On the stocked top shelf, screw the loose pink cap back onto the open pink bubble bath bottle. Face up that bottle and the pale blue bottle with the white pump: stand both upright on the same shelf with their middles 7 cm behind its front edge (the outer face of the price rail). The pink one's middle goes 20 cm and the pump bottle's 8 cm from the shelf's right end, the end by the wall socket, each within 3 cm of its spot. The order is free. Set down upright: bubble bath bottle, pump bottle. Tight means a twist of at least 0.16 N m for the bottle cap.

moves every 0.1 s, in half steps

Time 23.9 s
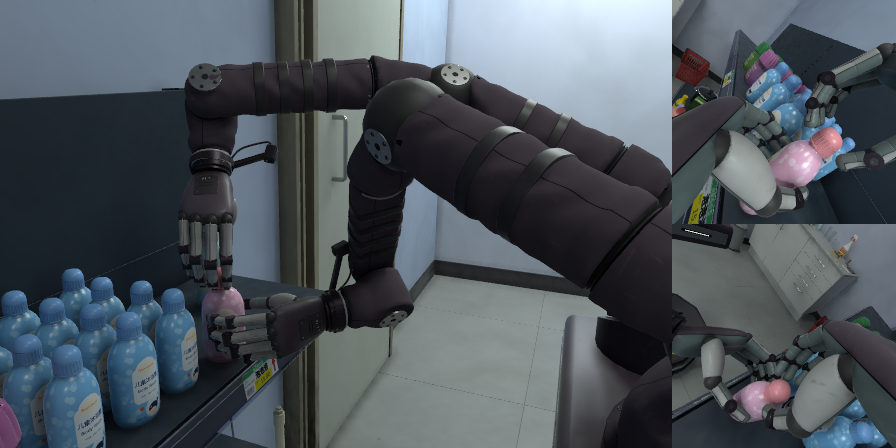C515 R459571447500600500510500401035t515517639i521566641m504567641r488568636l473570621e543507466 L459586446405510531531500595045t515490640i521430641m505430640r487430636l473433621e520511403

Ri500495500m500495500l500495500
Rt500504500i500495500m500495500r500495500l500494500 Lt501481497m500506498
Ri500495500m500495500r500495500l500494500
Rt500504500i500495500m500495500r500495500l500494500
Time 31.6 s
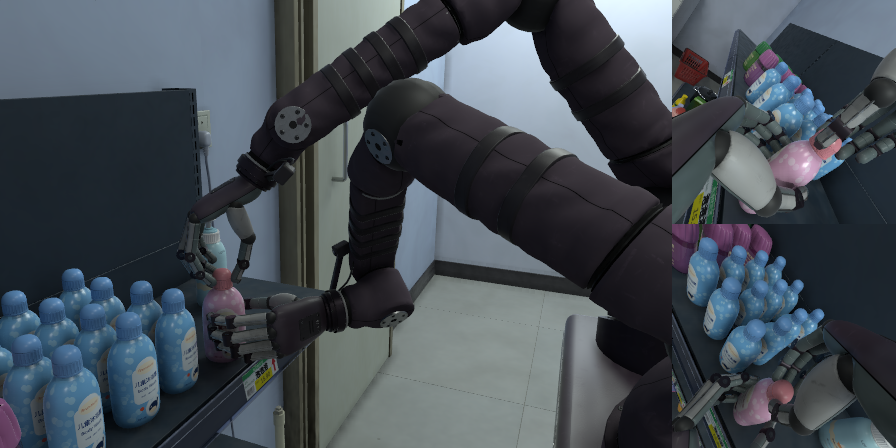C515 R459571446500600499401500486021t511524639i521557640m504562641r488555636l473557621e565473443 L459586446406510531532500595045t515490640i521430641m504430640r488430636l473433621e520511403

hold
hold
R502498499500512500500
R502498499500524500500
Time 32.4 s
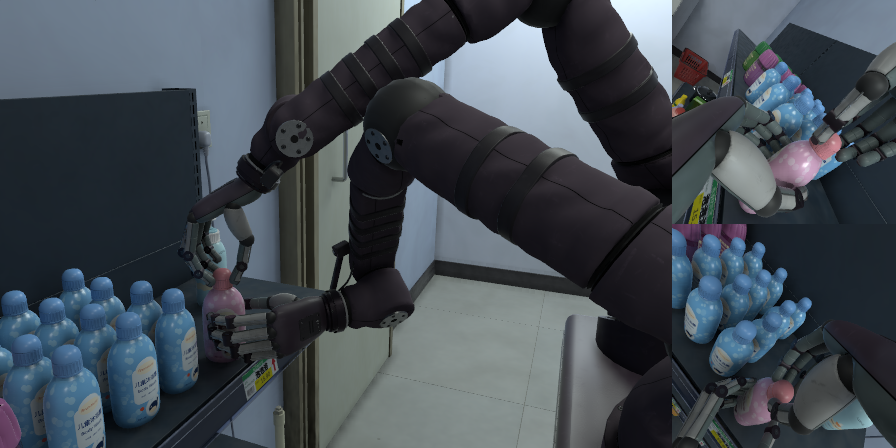C515 R458571445500600500400500506020t512524639i521557639m504562641r488555636l473557621e564472431 L459586446406510532532501595045t515490640i521430641m504430640r488430636l473433621e520511403

hold
Rt510523493i499488496m500487494
hold
Rt508518495i499491497m500490496
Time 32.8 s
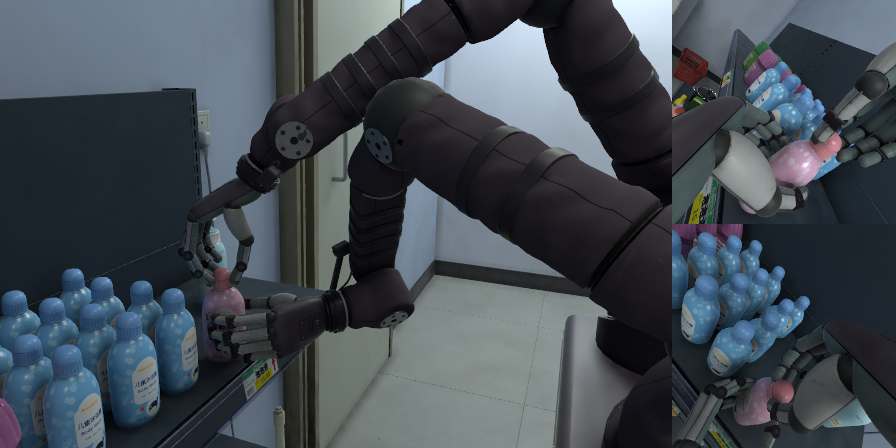C515 R458571446500600500400500507020t513524639i522556640m504561640r488555636l473557621e564472430 L459586446406510532532501595045t515490640i521430641m504430640r488430636l473433621e520511403

Rt502506499i499497499m500497499
Rt499499500i500501500m500501501r500501500l500501500
Rt499497500i500503500m500503500r500504500l500504500
Rt500495500i500505500m500505500r500506500l500506500
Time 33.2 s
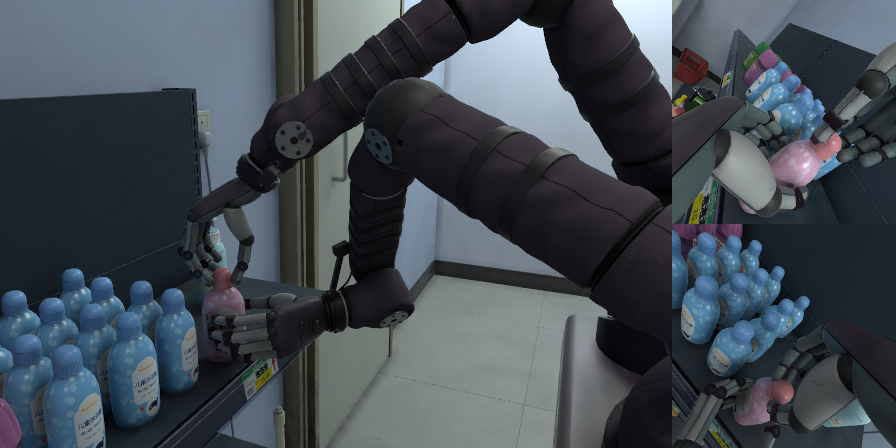C515 R458571446500600500400500507024t512522639i522559640m504564641r488556636l473559621e564472430 L459586446406511531532501595045t515490640i521430641m504430640r488430636l473433621e520511403

R502498499t501483500i500518500m500509499r500521500l500521500
Rt502483500i500523499m500516499r500518500l500520500
Ri499517500m500512500
Rt502496500i499505500r500507500l500506499
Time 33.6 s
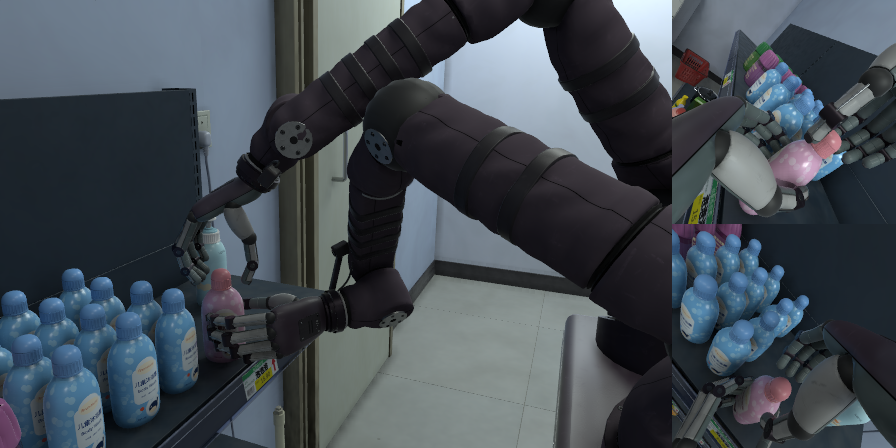C515 R458571446500600500400500508059t514505639i522581640m504579640r488576636l473580621e564472430 L459586446405511531531501595045t516490640i521430641m504430640r488431636l473433621e520511403

Rm500501500l500503500
hold
hold
R503496498
R503486498
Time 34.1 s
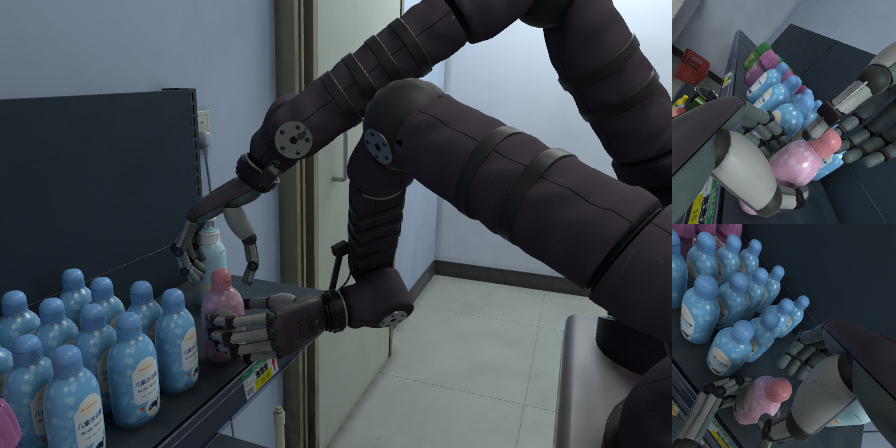C515 R458571446500600500400500507060t515505639i521580640m504580640r488580636l473583621e564472430 L459586446405511531531501595045t516490640i521430641m504430640r488431636l473433621e520512403

R502472499
R502448499
R502428503498502501500
R506424522494510506500 L502494499
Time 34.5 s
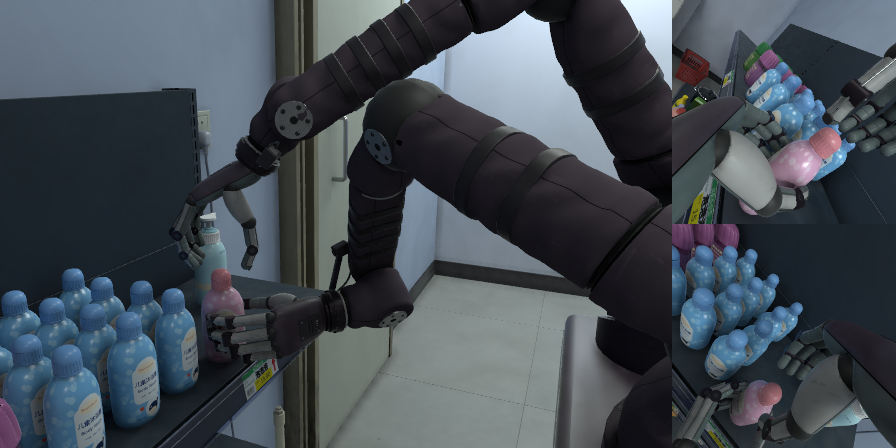C515 R458563446500600500400500508060t515505639i521580640m504580640r488580636l473583621e567470431 L459586446405511531531501595045t516490640i521430641m504430640r488431636l473433621e520512403

R508436546485522511500 L504490502
R512458581476536518500 L507486512500506500500
R514476608467548523500 L513486527500512500500
R518490623462556526500 L519488545500520500500
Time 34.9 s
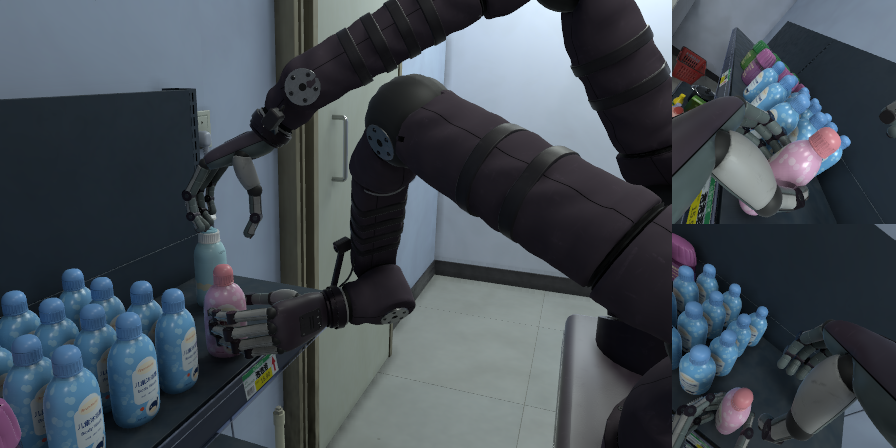C515 R459554458489599487404493528060t515505639i521580640m504580640r488580636l473583621e573467437 L459585448407511534534501594045t516490640i521430641m504430640r488431636l473433621e521510403

R519494630460558527500 L524492558502526499500
R519496630461558529500 L526494566503530501500
R521496629461558529500 L527496567500532500500
R519498625461560529500 L526498566500530500500
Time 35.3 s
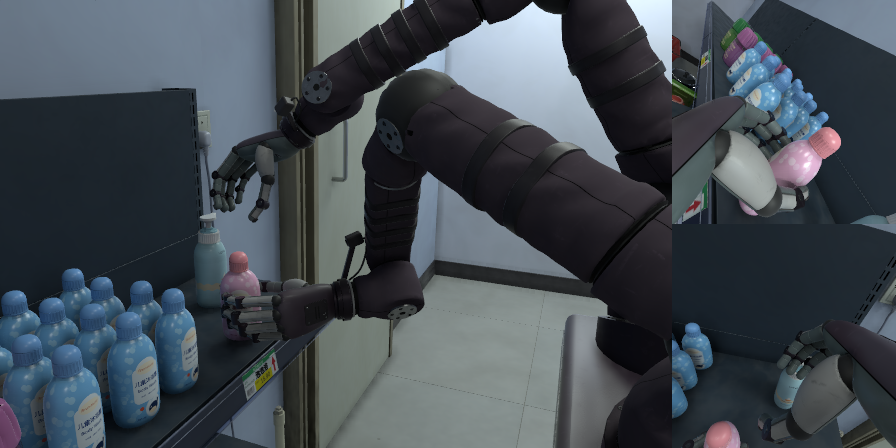C515 R460553481465589471423490563060t515505639i521580640m504580640r488580636l473583621e576467448 L464584461414510550550500587045t516490640i521430641m504430640r488431636l473433621e524509405

R517498622461558529500 L524500558500528500500
R511508607467552526500 L518506543500522500500
R504524588471544521500 L513508527500514500500
R490552550480530514500 L507508512500508500500
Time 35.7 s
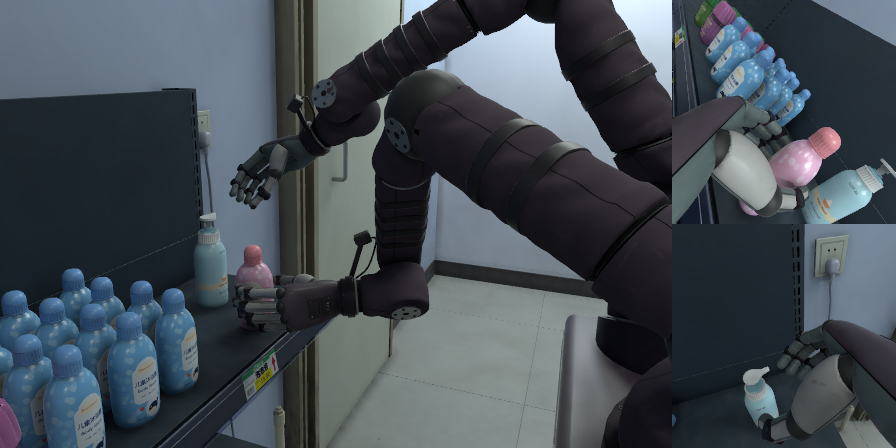C515 R460554502441574468449497586060t515505639i521580640m504580640r488580636l473583621e575470457 L467585471422511561562500579045t516490640i521430641m504430640r488431636l473433621e526509407

R476572518491518508500 L504506502
R472570495 L501504497
R478554490
R490528490
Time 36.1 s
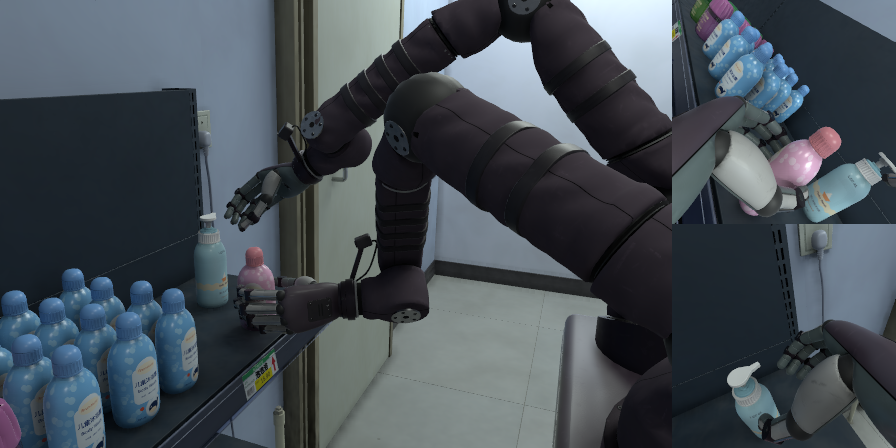C515 R456565504437571469456500590060t515505639i521580640m504580640r488580636l473583621e567476460 L467586472423511563563500577045t516490640i521430641m504430640r488431636l473433621e526510407

R497512495 Lt499481497m500505499r500504499
hold
R501498497500500500500
hold
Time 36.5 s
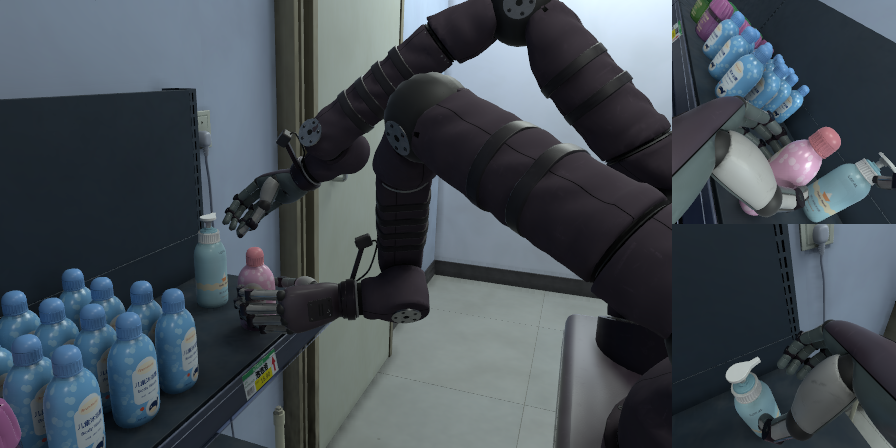C515 R455568503436571469456500590060t515505639i521580640m504580640r488580636l473583621e566477461 L468586472423511563563500577045t516490640i521430641m504430641r487431636l473433621e526510407

Rt500492500i500507500m500507500r500508500l500507500 L501500497t499486498i500508498m500504499r500503499
Rt500489500i500510500m500511500r500511500l500509500 Lt500495500i500503500m500501500r500501500
Rl500509500 Lt500501500i500499500m500499500r500499500l500499500
Lt500503500i500497500m500497500r500497500l500496500
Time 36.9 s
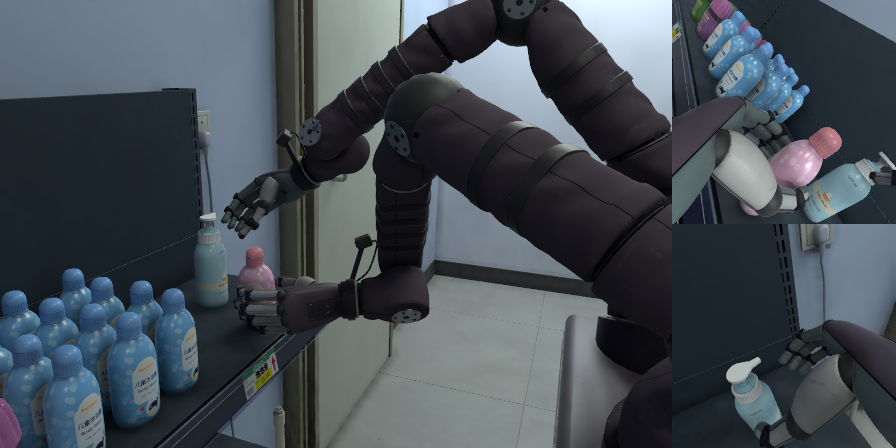C515 R455568503436571469456500590079t515495639i521589640m504589640r488590636l473592621e566477461 L468586472423511563563500578047t516491640i521429641m504429641r487430636l473433621e526510407

Lt500504500i500495500m500495500r500495500l500494500
Lt499515500i500483500m500483500r500482500l500477500
R502498496 Lt499518499i500483500m500484500r500482500l500479500
Lt499510499l500484499
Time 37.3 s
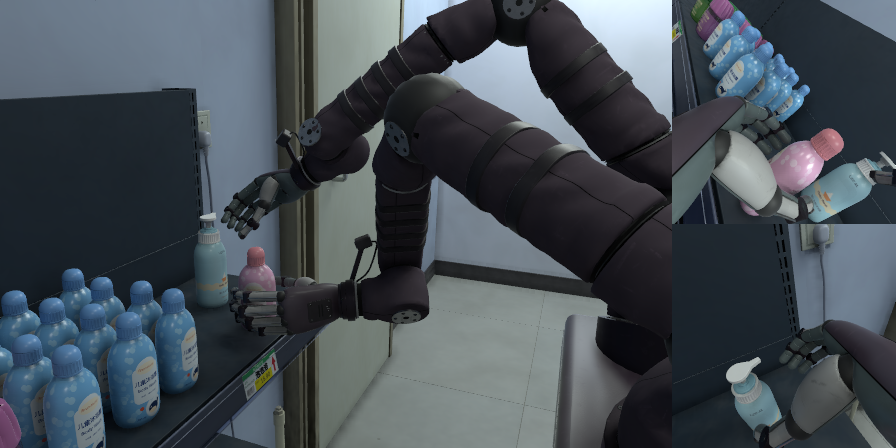C515 R455568503437571469456500590081t515494639i521590640m504590640r488591636l473593621e566477461 L467587472423511563563500578077t516506640i521414641m504414641r487414637l473413621e526510407

Lt499500500
R501498497 Ll500498500
hold
R498502497 L507496492
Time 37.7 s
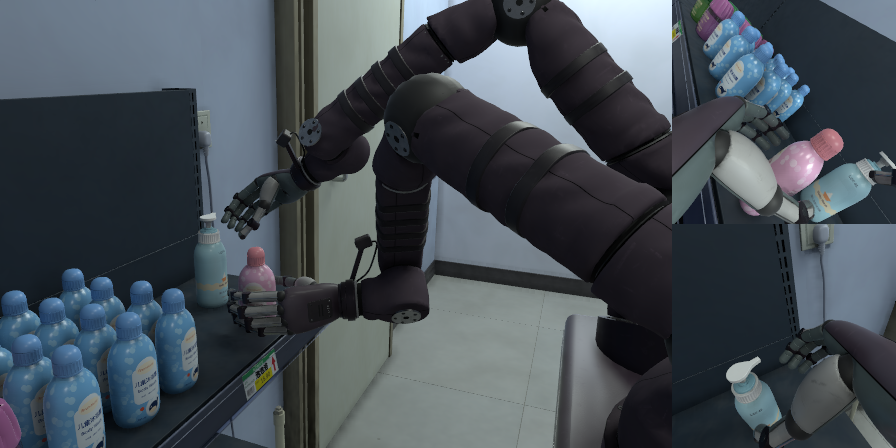C515 R455568503436571469456500590081t515494639i521590640m504590640r488591636l473593621e566477461 L468587472423511563563500577081t515506640i521410641m504411641r487410636l473407621e526510407

R494506494 L516496484
R485516490 L533498469
R476526486 L548498456
R469534483 L557496442
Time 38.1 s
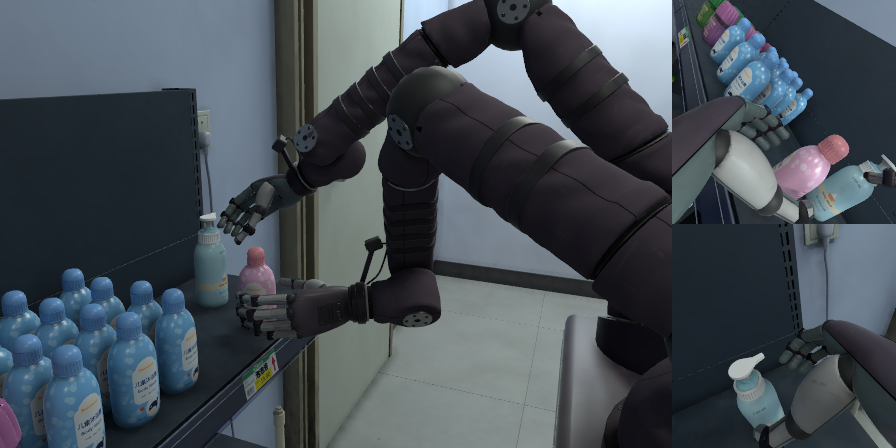C515 R452571502437571469456500590081t515494639i521590640m504590640r488591636l473593621e564479460 L473586467423511563563500577081t515506640i521410641m504411641r487410636l473407621e527508407

R466536481 L556492433499502498500
R466536481 L545488418496506498500
R468534481 L531480406494510494500
R475526484 L520476394493514492500
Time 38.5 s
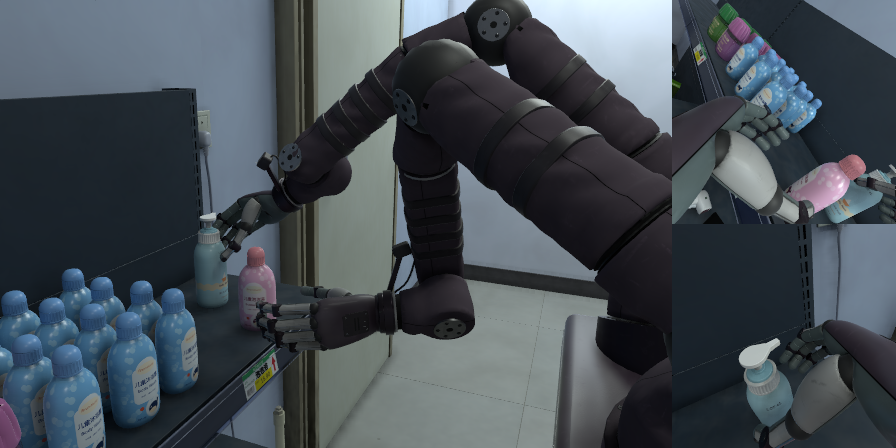C515 R446578499437571469456500590081t515494639i521590640m504590640r488591636l473593621e557484459 L482585454426514565566500575081t515506640i521410641m504411641r487410636l473407621e528500402

R484518488 L514472388492516491500
L512472389491516492500
L512474396491514492500
L509480419494510494500i500501500
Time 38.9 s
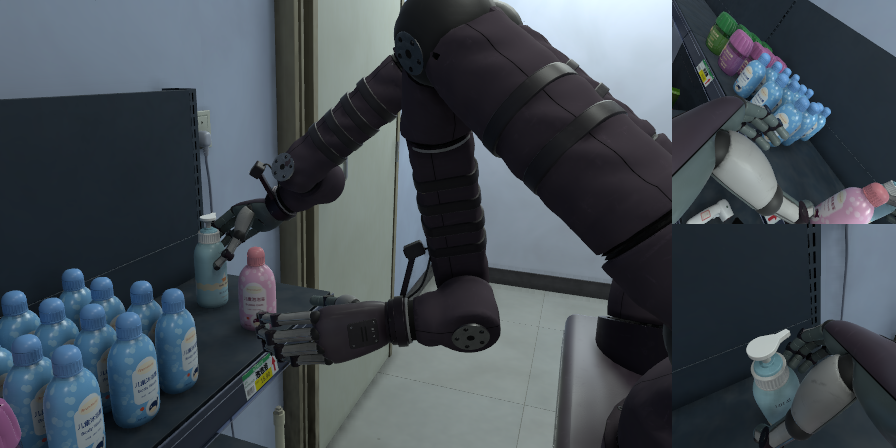C515 R444581498437571469456500590081t515494639i521590640m504590640r488591636l473593621e554486458 L485580435434522572573500568081t515506640i521410641m504411641r487410636l473407621e527488389

L505486444495506496500
L504492470
hold
hold
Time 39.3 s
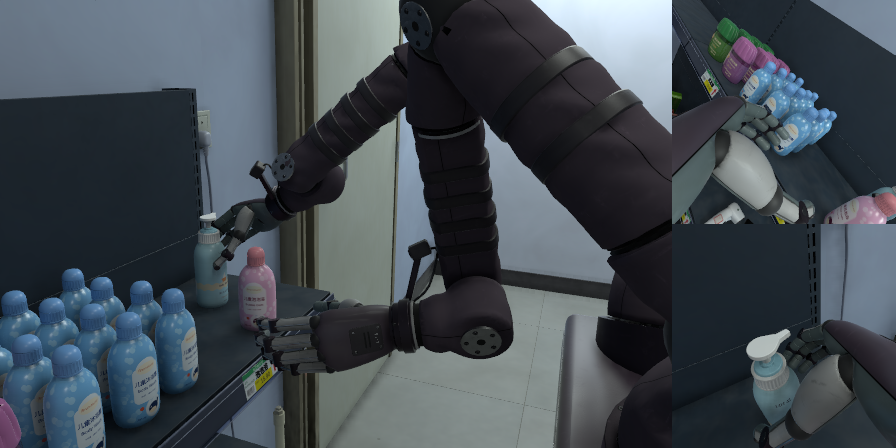C515 R444581498437571469456500590081t515494639i521590640m504590640r488591636l473593621e554486458 L486579428436524573575500566080t515506640i521411641m504411641r487410636l473407621e527483384

hold
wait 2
L503498501
hold
hold
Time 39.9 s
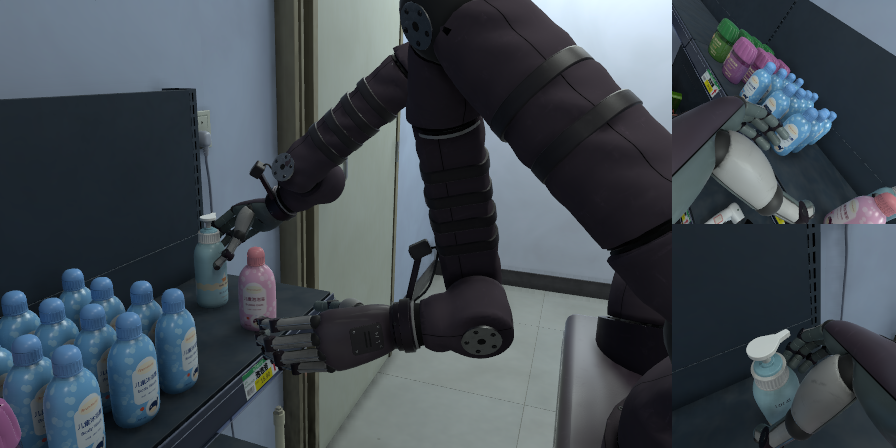C515 R444581498437571469456500590081t515494639i521590640m504590640r488591636l473593621e554486458 L486579428436524573575500566080t515506640i521411641m504411641r487410636l473407621e527484384

hold
Rt500505500i500494500m500495500r500495500l500496500
R501498497
Rt500505500i500494500m500495500r500495500l500496500
Rt500504500i500495500m500495500r500495500l500496500
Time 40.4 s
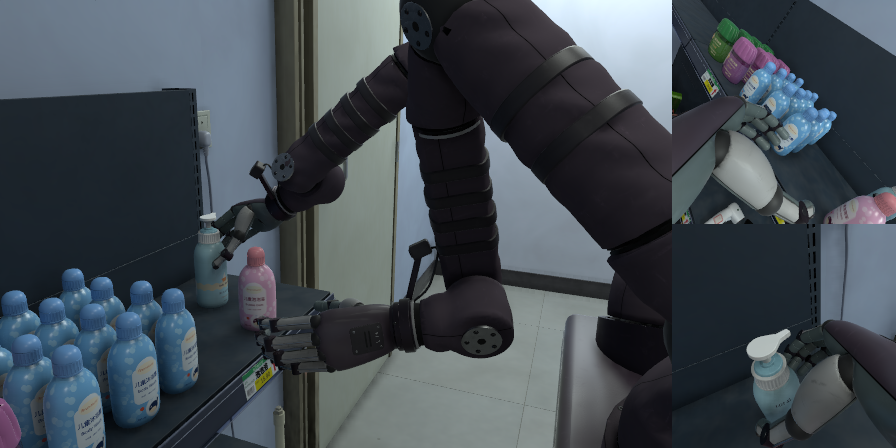C515 R444581498437571469456500590070t515500639i521583640m504585640r488585636l473589621e554486458 L486579428436524573575500566080t515506640i521411641m504411641r487410636l473407621e527484384

Rt500504500i500495500m500495500r500495500l500496500
Rt500503500i500495500m500495500r500495500l500496500
Rt500503500i500496500m500495500r500495500l500496500
Rt500503500i500496500m500495500r500495500l500496500
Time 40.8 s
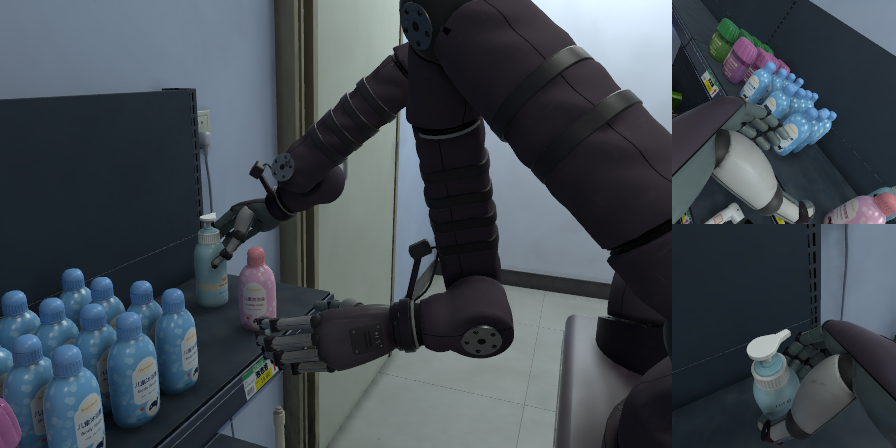C515 R444581498437571469456500590060t515503639i521578640m504579640r488580636l473584621e554486458 L486579428436524573575500566080t515506640i521411641m504411641r487410636l473407621e527484384

Rt500503500i500496500m500495500r500495500l500496500
Rt500503500i500496500m500495500r500495500l500496500
Rt500503500i500496500m500499500r500495500l500496500
Rt500503500i500496500m500501500r500495500l500496500
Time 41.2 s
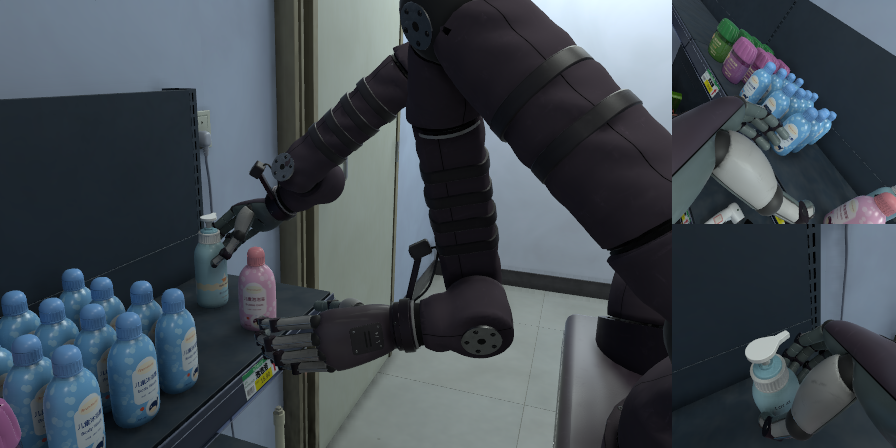C515 R444581498436571469456500590052t515507639i521574640m504575641r488572636l473578621e554486458 L486579428436524573575500566080t515506640i521411641m504411641r487410636l473407621e527484384

Rt500502500i500499500m500499500l500493500
Rt500507500i500496499m500496499
Rt500513499i500492498m500494499
Rt500514499i500491498
Rt500515498i499490498m500493498r500498500l500498500
Rt500515498r500497500l500497500
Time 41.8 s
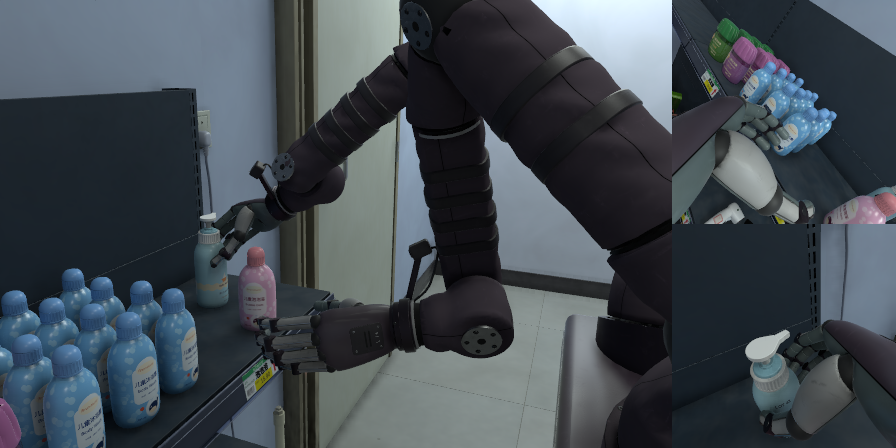C515 R444581498437571469456500590049t515510639i521574640m504575640r488569636l473571621e554486458 L486579428436524573575500566080t515506640i521411641m504411641r487410636l473407621e527484384

Ri499489498
R502492499
R502486499m501493499r500498499
R502478499
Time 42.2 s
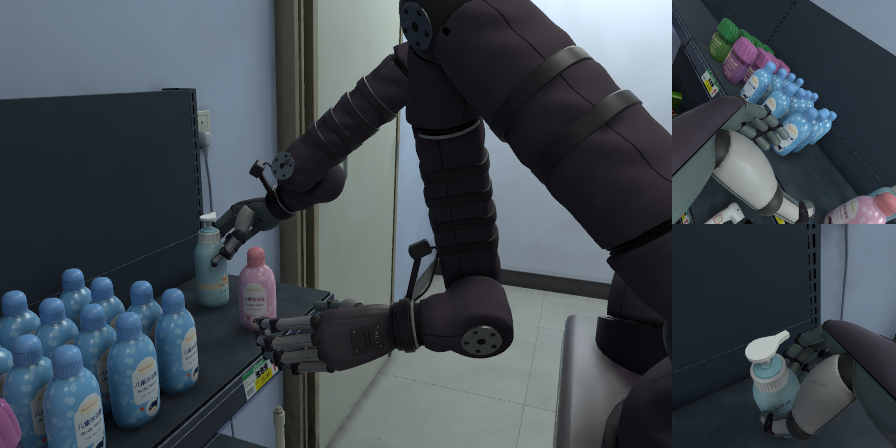C515 R444580498437571469456500590049t515509640i521573640m504574641r488567636l473569621e554486458 L486579428436524573575500566080t515506640i521411641m504411641r487410636l473407621e527484384

R502474499
R501480497 L502498499
R502488499
R502494499
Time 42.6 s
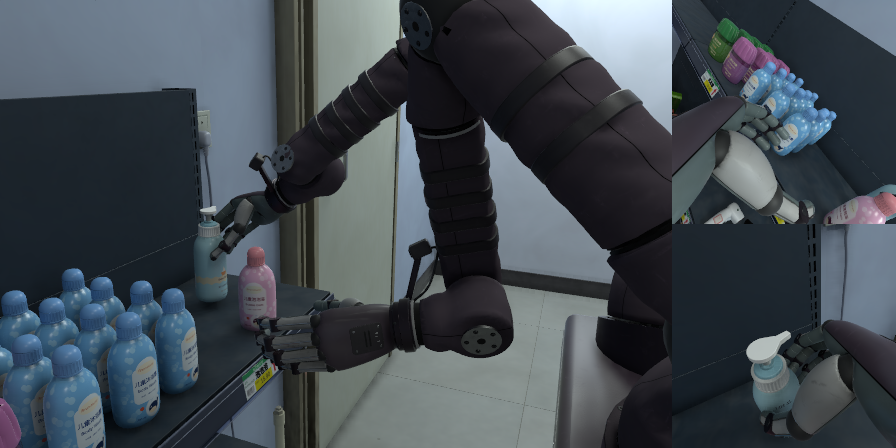C515 R444577498437571469456500590049t515509640i521573640m504574641r488567636l473569621e555485456 L486579428436524573575500566080t515506640i521411641m504411641r487410636l473407621e527483384

hold
hold
R513496499t502515498m500493498
R529496497
R555496499
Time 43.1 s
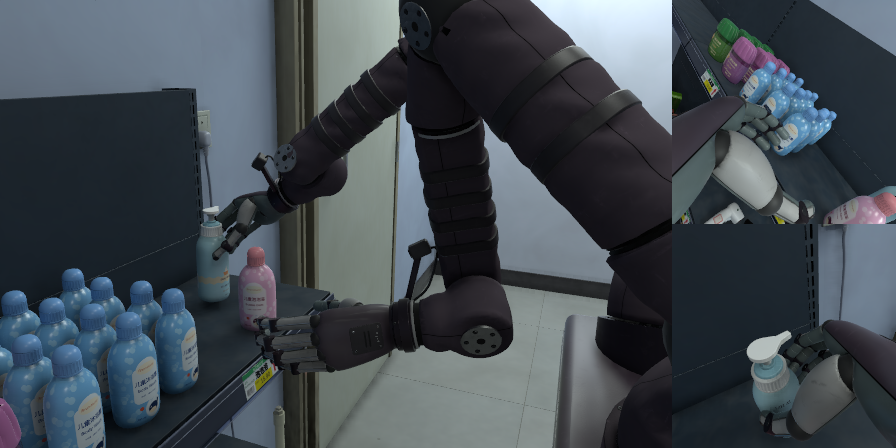C515 R446577498437571469456500590049t515509640i521573640m504574641r488567635l473569621e557484457 L486579428436524573575500566080t515506640i521411641m504411641r487410636l473407621e527484384

R576496500
R593496502
R600496502
R602496501
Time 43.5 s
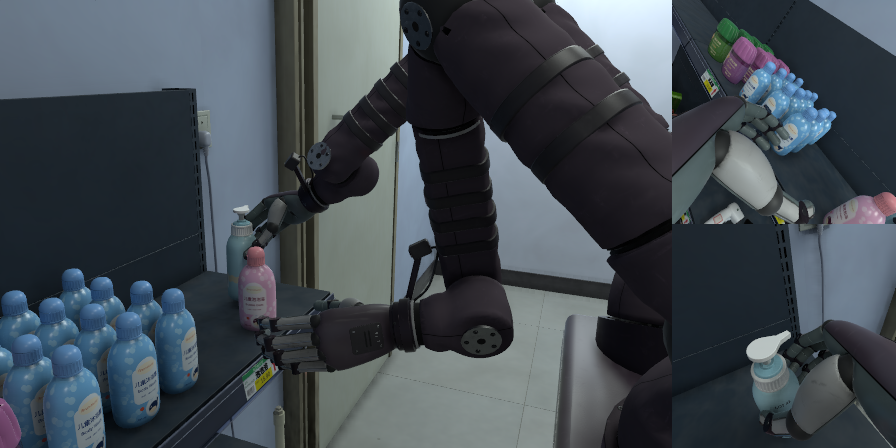C515 R461577499436571470457499590049t516509640i521573640m504574641r488567635l473569621e568477464 L486579428436524573575500566080t515506640i521411641m504411641r487410636l473407621e527484384

R601498499
R590500499
R572504497r500500501
R546508499
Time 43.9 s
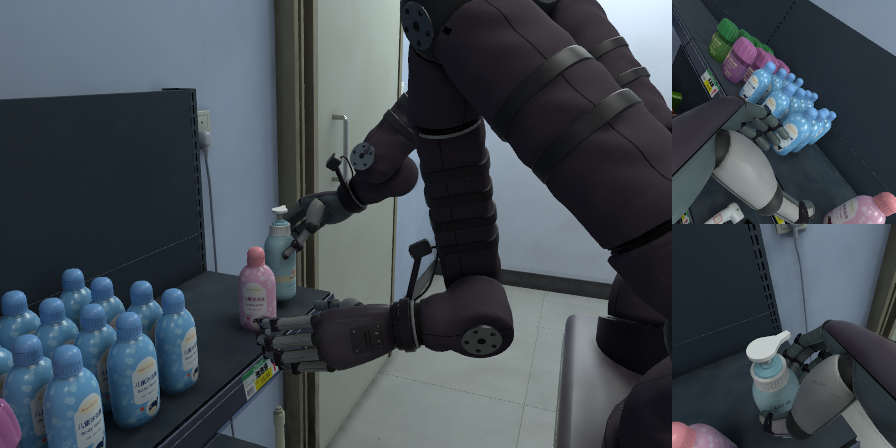C515 R476577500436571470456499590049t516509640i521573640m504574641r488567635l473569621e581472469 L486579428436524573575500566080t515506640i521411641m504411641r487410636l473407621e527484384

R524514498
R508512498
R503510498
L501498497
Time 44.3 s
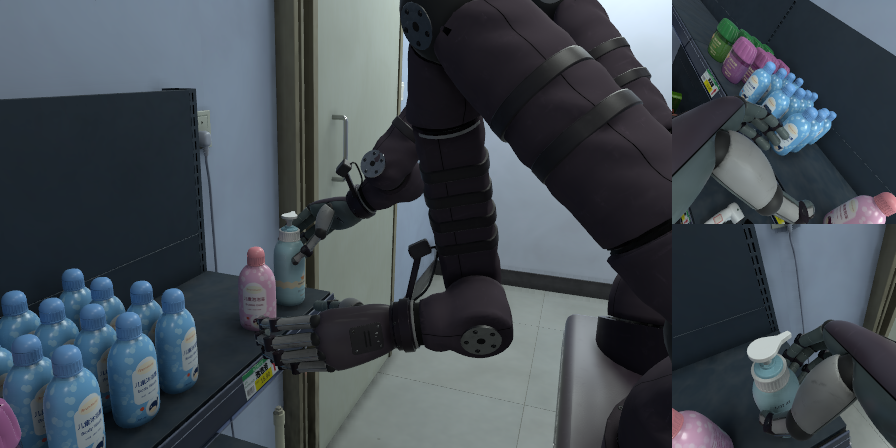C515 R480580500437571469456500590049t516509640i521573640m504574641r488567636l473569621e581473471 L486579428436524573575500566080t515506640i521411641m504411641r487410636l473407621e527484384

hold
hold
R501500497t500508499i500495499m500497499
Rt501500500i500499500m500499500
Rt500498500i500502500m500502500r500502500l500502500
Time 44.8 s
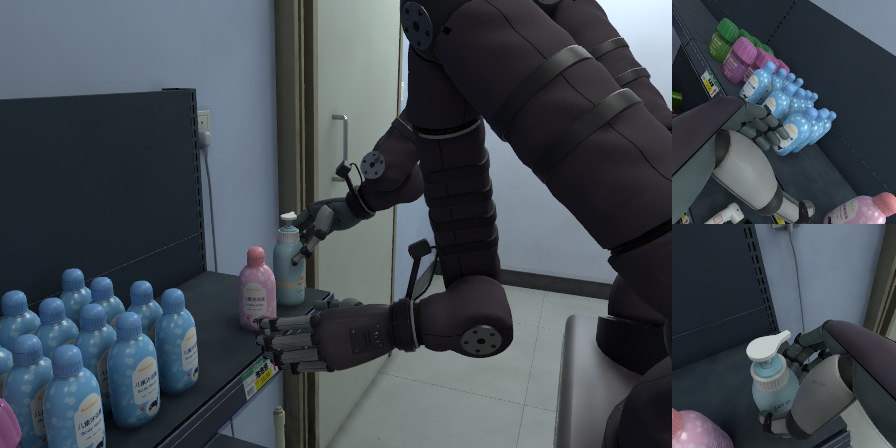C515 R480581500436571469456500590050t516509640i521574641m504575641r488567636l473569621e581473471 L486579428436524573575500566080t515506640i521411641m504411641r487410636l473407621e527483384

R503498498t500496500i500504500m500504500r500505500l500505500
Rt499490500i500510500m500510500r500516500l500517500
Rt499483500i500517500m500517500r500523500l500520501
Rt499487500i500513500m500513500l500518499
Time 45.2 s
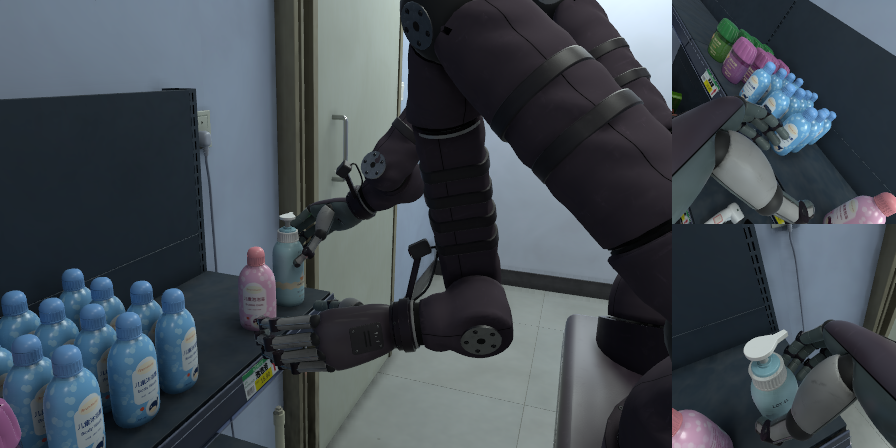C515 R480581500437571469456500590072t516498640i521585641m504585641r488583637l473585622e581473471 L486579428436524573575500566080t515506640i521411641m504411641r487410636l473407621e527484384

Rt500494500r500510499l500510499
hold
hold
R504496500
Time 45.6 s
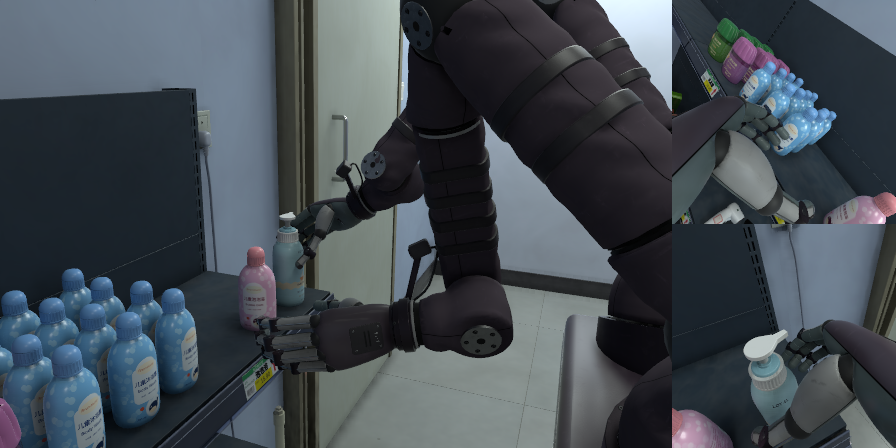C515 R480581500437571469456500590085t515492640i521592641m504592641r488593636l473595621e581473471 L486579428436524573575500566080t515506640i521411641m504411641r487410636l473407621e527484384

R508490502
R519478505
R531464510
R544454516
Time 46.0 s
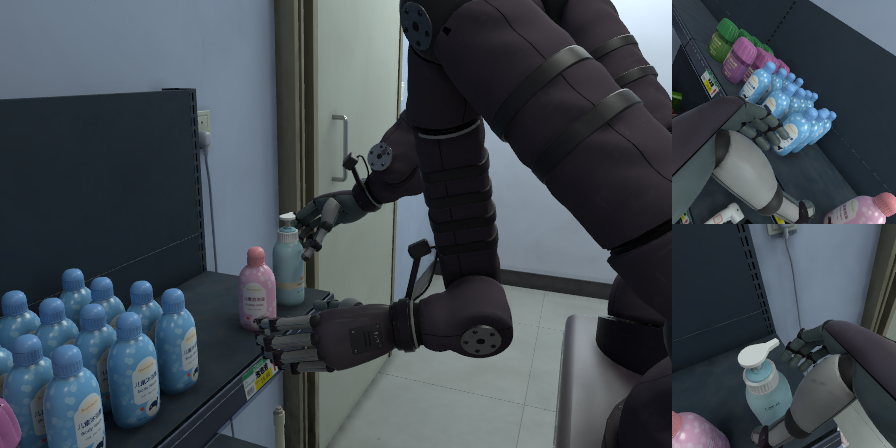C515 R484576502436571469456500590085t515492640i521592641m504592641r488593636l473595621e585471471 L486579428436524573575500566080t515506640i521411641m504411641r487410636l473407621e527484384

R550446519
R558444524
R566446527
R576454532
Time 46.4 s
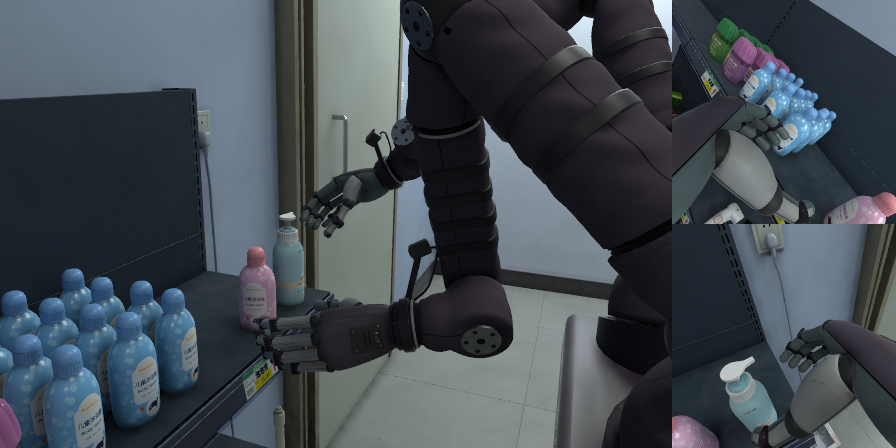C515 R495567507436571470456499590085t515492640i521592641m504592641r488593636l473595621e598466470 L486579428436524573575500566080t515506640i521411641m504411641r487410636l473407621e527484384

R585460536
R579468533
R562478524
R538486513
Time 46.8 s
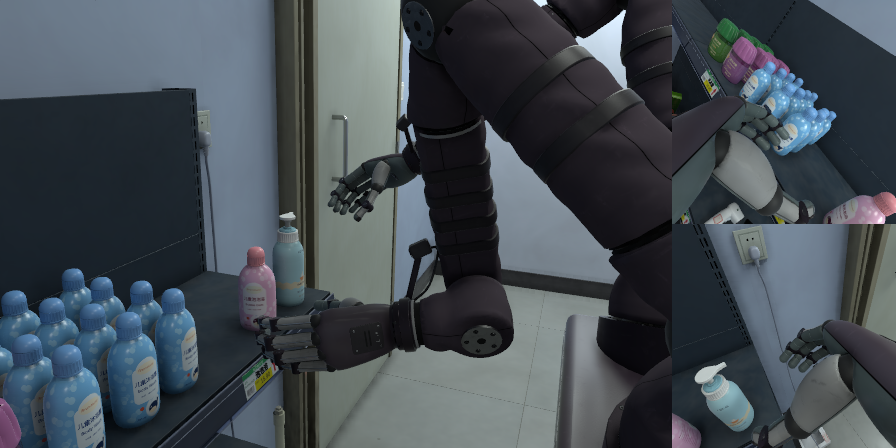C515 R508562513437571469456500590085t515492640i521592641m504592641r488593636l473595621e612464470 L486579428436524573575500566080t515506640i521411641m504411641r487410636l473407621e527484384

hold
hold
hold
hold
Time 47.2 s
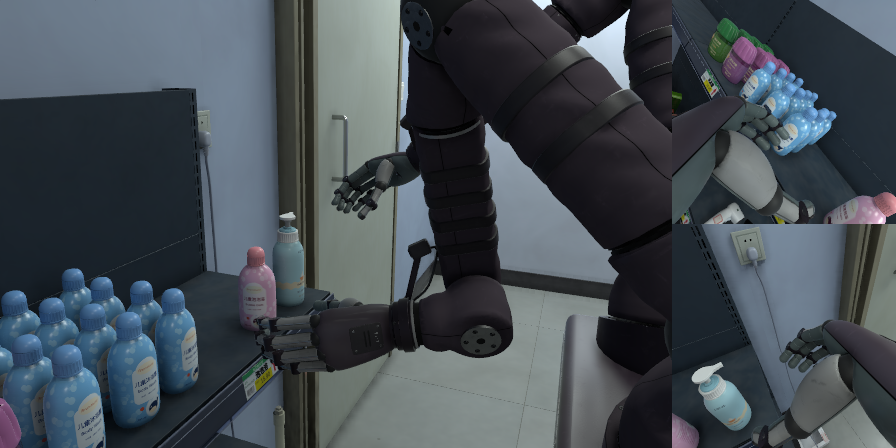C515 R509562514437571469456500590085t515492640i521592641m504592641r488593636l473595621e614464469 L486579428436524573575500566080t515506640i521411641m504411641r487410636l473407621e527484384

hold
hold
hold
hold
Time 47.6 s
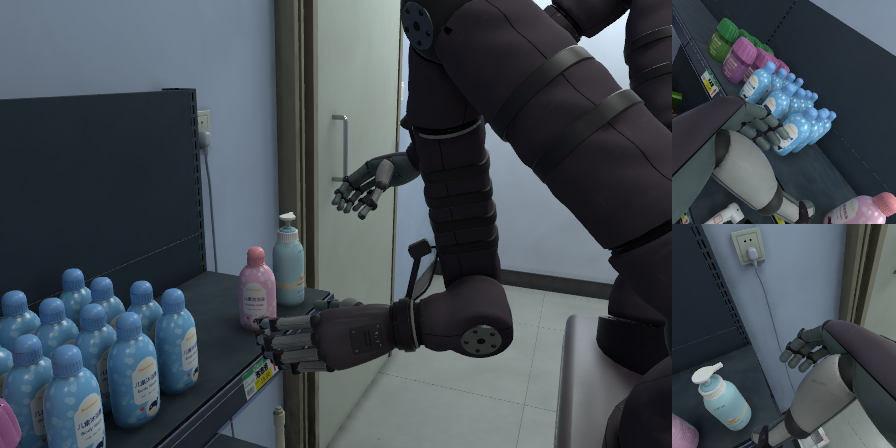C515 R509562514437571469456500590085t515492640i521592641m504592641r488593636l473595621e614464469 L486579428436524573575500566080t515506640i521411641m504411641r487410636l473407621e527484384

hold
